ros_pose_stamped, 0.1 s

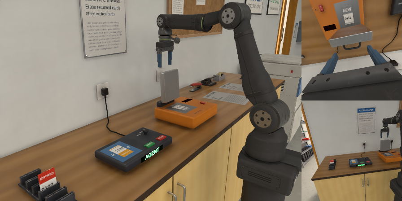R 605 -101 301, 0 0 -100, -6 100 0, 92. Camera -193 1010 532, 60 -74 -31, -78 -63 -1
pose: {position: {x: 0.6049, y: -0.1009, z: 0.3011}, orientation: {x: 0.032, y: -0.999, z: 0.002, w: 0.000}}
gripper: {position: 0.0920}

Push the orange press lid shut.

pose: {position: {x: 0.6143, y: -0.0996, z: 0.2658}, orientation: {x: 0.034, y: -0.999, z: 0.000, w: -0.002}}
